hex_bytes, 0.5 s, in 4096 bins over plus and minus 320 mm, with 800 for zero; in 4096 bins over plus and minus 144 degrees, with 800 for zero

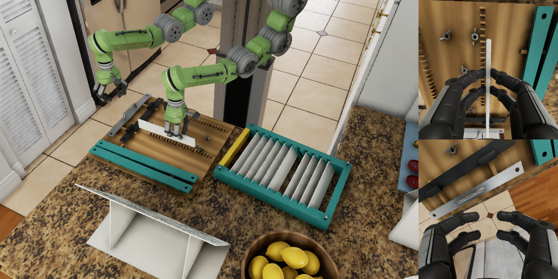R -366 940 1133, 0 100 0, -78 0 -62, 27, tips 18 -21 130, 18 22 131, -18 22 131, -18 -21 131. L -90 957 948, 0 100 -1, -43 -1 -90, 1, tips 19 8 146, 18 -10 146, -18 -9 147, -18 8 146. Base. Camera 1053, 2 72 69, 100 -3 0

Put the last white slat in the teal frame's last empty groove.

800800800800800800C9F80080080080080080080080080080080080080A8037CA800800800FFF800800800800800800800800800800800800800800800
